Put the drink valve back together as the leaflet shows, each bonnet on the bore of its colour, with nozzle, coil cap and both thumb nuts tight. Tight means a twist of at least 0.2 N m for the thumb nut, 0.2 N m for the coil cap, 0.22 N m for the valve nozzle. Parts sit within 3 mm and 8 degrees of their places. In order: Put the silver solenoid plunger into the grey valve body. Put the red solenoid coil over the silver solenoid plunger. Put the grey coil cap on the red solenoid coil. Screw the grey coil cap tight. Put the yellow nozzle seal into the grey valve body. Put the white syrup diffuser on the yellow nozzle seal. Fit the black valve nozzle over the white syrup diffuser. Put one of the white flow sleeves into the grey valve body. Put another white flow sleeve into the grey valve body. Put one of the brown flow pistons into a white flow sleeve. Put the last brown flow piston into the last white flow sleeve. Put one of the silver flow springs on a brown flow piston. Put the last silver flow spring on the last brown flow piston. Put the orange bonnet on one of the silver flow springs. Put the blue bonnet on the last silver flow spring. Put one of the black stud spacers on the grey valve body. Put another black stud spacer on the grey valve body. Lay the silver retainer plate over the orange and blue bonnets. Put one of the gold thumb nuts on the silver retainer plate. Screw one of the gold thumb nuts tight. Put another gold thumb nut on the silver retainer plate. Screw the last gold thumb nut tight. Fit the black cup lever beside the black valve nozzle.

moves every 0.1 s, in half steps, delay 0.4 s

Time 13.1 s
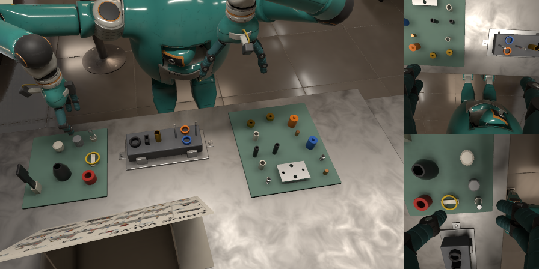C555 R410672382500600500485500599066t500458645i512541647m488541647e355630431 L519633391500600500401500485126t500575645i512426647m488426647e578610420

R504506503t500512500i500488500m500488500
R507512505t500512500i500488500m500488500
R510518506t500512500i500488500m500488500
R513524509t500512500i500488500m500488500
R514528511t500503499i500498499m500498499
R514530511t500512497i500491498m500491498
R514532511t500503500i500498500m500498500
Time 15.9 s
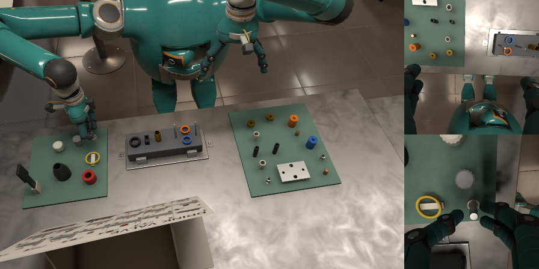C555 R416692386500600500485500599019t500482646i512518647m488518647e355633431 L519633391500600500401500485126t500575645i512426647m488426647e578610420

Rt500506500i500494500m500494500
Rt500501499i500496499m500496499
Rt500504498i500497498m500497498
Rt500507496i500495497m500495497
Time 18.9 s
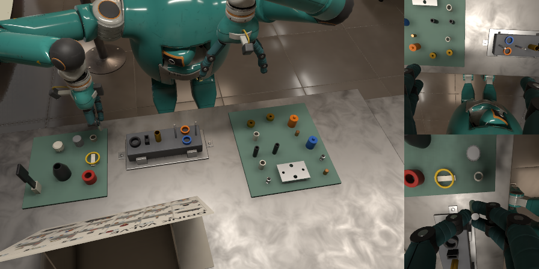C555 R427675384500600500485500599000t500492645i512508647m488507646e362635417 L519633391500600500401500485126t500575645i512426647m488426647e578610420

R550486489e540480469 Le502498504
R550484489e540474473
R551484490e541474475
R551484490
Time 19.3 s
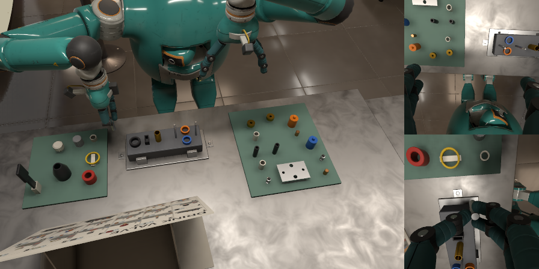C555 R439672382500600500485500599000t500492645i512508647m488507646e374636404 L519633391500600500401500485126t500575645i512426647m488426647e578609420

R551488490
R551490490e544486476
R552498492e542478481 Le501502497
R551502495e541482484
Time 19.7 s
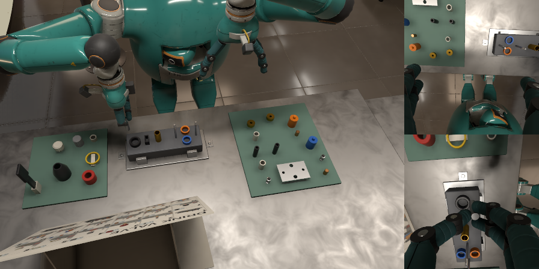C555 R450668379499600500485500599000t500492645i512508647m488507646e383631398 L519633391500600500401500485126t500575645i512426647m488426647e578609420

R544508498
R535504498
R522504500
R513504500
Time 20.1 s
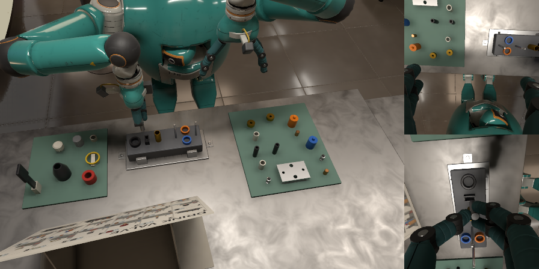C555 R460667377500600500485500599000t500492645i512508647m488507646e390628395 L519633391500600500401500485126t500575645i512426647m488426647e578609420

hold
hold
hold
hold
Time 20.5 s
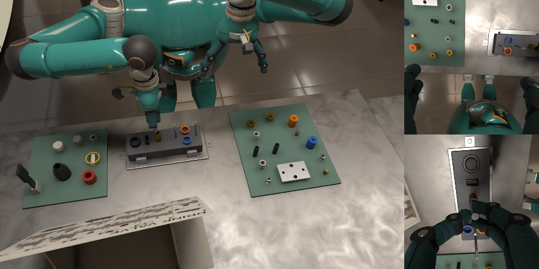C555 R468668377499600500485500599000t500492645i512508647m488507646e397628391 L519633391500600500401500485126t500575645i512426647m488426647e578610420

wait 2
R500502500503500501500
R499502498505500502500
R499502498506500504500
R500502500505500502500
R500502500505500502500
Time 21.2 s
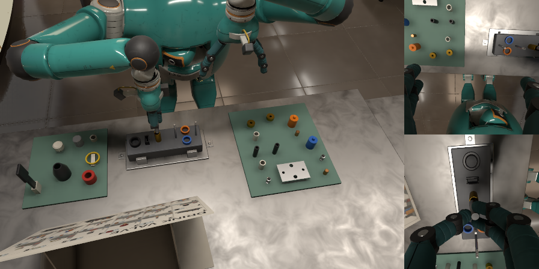C555 R468668377500600500485500599000t500492645i512508647m488507646e398628391 L519633391500600500401500485126t500575645i512426647m488426647e578610420

R500504500505500502500
R500506500
R500508500
R500508500
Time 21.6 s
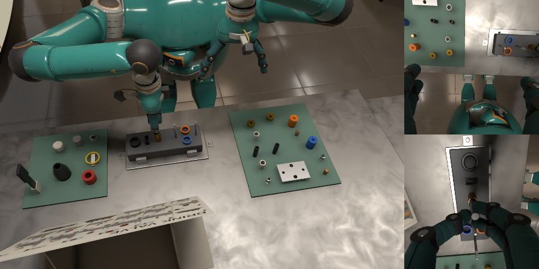C555 R468669377498600505485495599000t500492645i512508647m488507646e399629391 L519633391500600500401500485126t500575645i512426647m488426647e578610420

R500508500
R500508500
R500508500
R500510500
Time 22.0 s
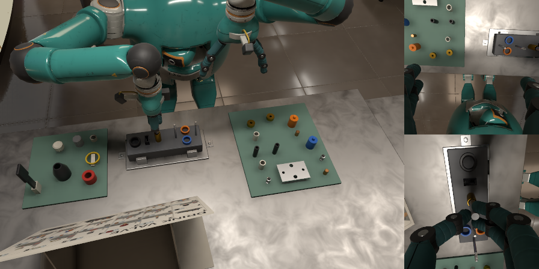C555 R468670377497600507485493599000t500492645i512508647m488507646e399629390 L519633391500600500401500485126t500575645i512426647m488426647e578610420

R500510500
R500508500
R500508500
R500508500
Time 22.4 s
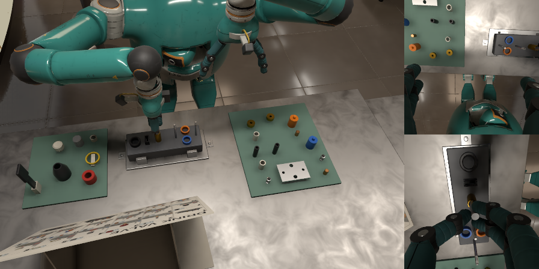C555 R468672377497600506485493599000t500492645i512508647m488507646e399630390 L519633391500600500401500485126t500575645i512426647m488426647e578610420

R500508500
R500508500
R498508501
R498508501
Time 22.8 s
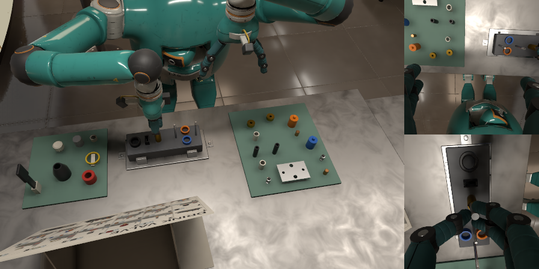C555 R468674377497600507485493599000t500492645i512508647m488507646e399631390 L519633391500600500401500485126t500575645i512426647m488426647e578610420

R500508500
R500508500
R500508500
R500508500
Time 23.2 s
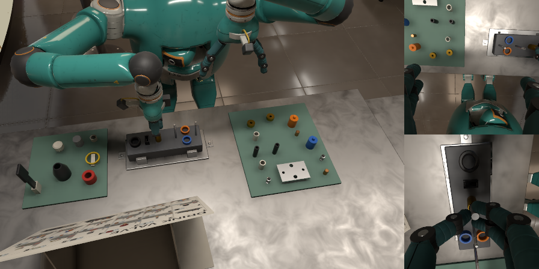C555 R468676377497600506485493599000t500492645i512508647m488507646e398632390 L519633391500600500401500485126t500575645i512426647m488426647e578610420

R500508500
R500508500
R500506500
R500504500
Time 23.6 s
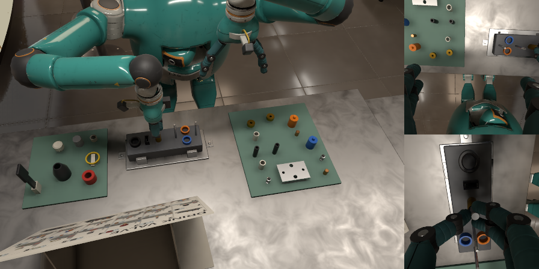C555 R468678377497600507485493599000t500492645i512508647m488507646e398633390 L519633391500600500401500485126t500575645i512426647m488426647e578610420

hold
hold
Rt500503498i500497498m500499499
Rt500492500i500508500m500510501
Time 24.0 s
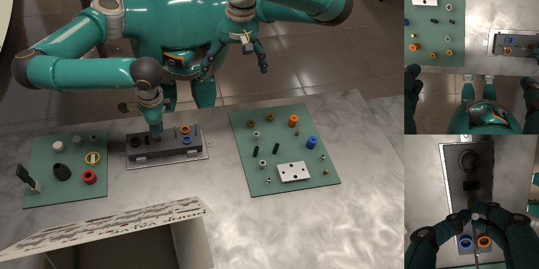C555 R468679377497600506485493599000t500492645i512508647m488507646e398634390 L519633391500600500401500485126t500575645i512426647m488426647e578610420

Rt500480501i500516500m500517501
Rt500479501i500522500m500524501
Rt500482500i500519500m500521500
Rm500512500
Ri500505500
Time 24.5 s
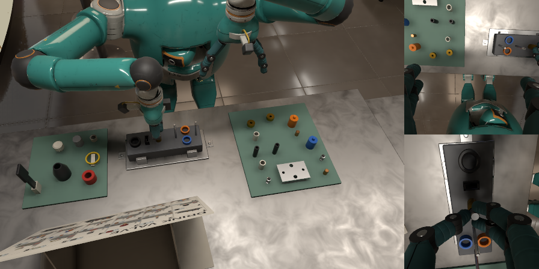C555 R468679377497600506485493599006t500488645i512512647m488510646e398634390 L519633391500600500401500485126t500575645i512426647m488426647e578610420

hold
hold
hold
R500498500
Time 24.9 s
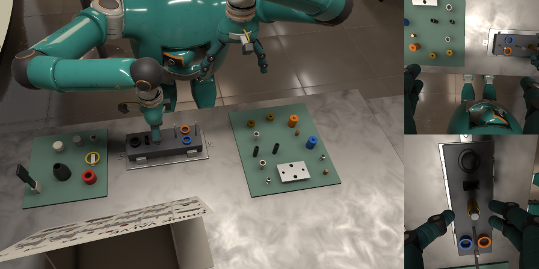C555 R468679377497600507485493599048t500467645i512532647m488532647e398634390 L519633391500600500401500485126t500575645i512426647m488426647e578610420

R500492500
R500482500
R500472500
R491468495e496478506
R474468488
R457478481497500499500
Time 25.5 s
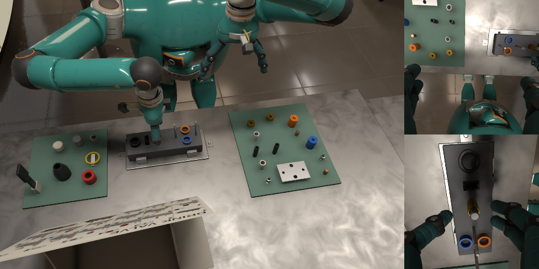C555 R468679377497600507485493599050t500466645i512533647m488533647e398634390 L519633391500600500401500485126t500575645i512426647m488426647e578610420

R449496478
R446502476
R444504476498500501500
R444504476497500499500
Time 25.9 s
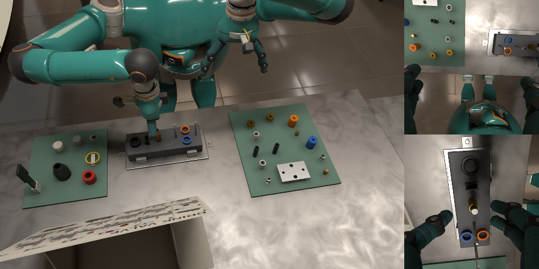C555 R466672376497600506485494599050t500466645i512533647m488533647e397630391 L519633391500600500401500485126t500575645i512426647m488426647e579609420

R444502476
R445506474497500499500
R448512472
R448518472
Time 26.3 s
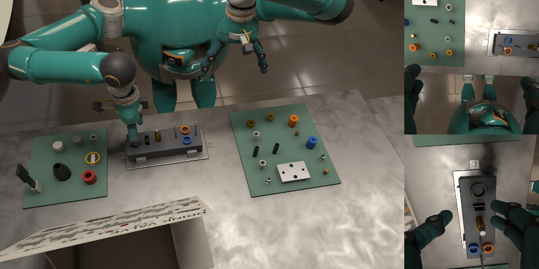C555 R454672371498600505485495599050t500466645i512533647m488533647e388631395 L519633391500600500401500485126t500575645i512426647m488426647e579609420

R450522471498500501500e474504520
R451526473496500500500e476502519
R453526472
R452524470497500499500
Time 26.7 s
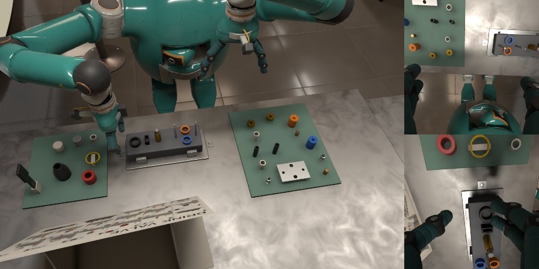C555 R441674364499600503485496599050t500466645i512533647m488533647e379633401 L519633391500600500401500485126t500575645i512426647m488426647e579609420

R453530472
R455530473497500499500
R461536475
R468544480
